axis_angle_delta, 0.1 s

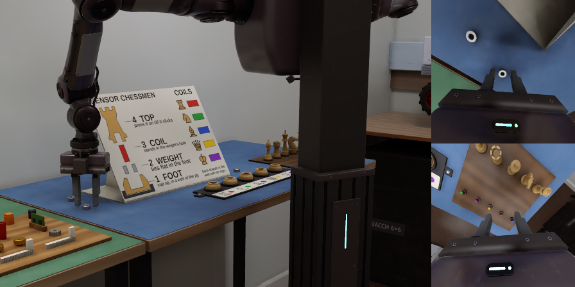R 440 -359 126, 0 0 -100, 87 -49 0, 50. L 211 497 15, 0 0 -100, -56 -83 0, 34. Base. Camera -1252 905 429, 87 -46 -18, -46 -89 0

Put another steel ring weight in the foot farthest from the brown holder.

right position: 0.0 0.0 0.0
left position: 0.0 0.0 -0.4; rotation: 0.78 -0.54 0.32 0.2; gripper: 0.0
base: 0.0 0.0 0.0
